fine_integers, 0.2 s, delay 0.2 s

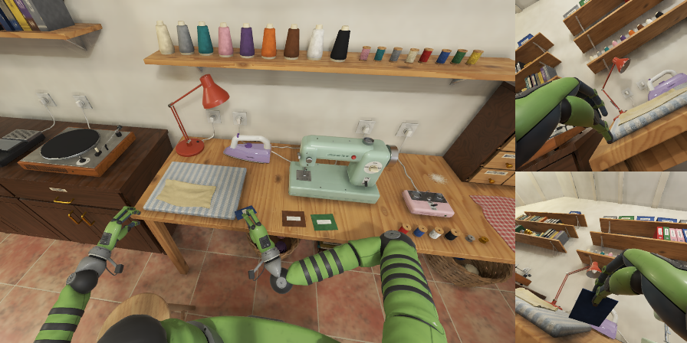R 502 114 97, 80 54 -24, 21 13 97, 0, tips 15 33 146, 23 46 144, 6 47 144. L 459 559 61, 87 -4 -50, -50 3 -87, 32, tips 15 -17 147, 23 -64 144, 6 -64 143. Camera 53 12 787, 71 9 -70, 13 -99 0
50209,11405,9743,9978,18535,14576,0,1466,3270,14608,2293,4604,14367,554,4722,14359,45854,55912,6069,-15450,16295,-9423,3207,1521,-1729,14655,2319,-6432,14372,631,-6441,14315

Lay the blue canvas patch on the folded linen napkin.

51009,12793,11192,10016,19229,14845,0,1529,4288,14536,2150,4010,14114,535,4432,14122,45861,55914,6062,-15451,16296,-9422,3190,1535,-1748,14657,2336,-6502,14386,629,-6447,14313
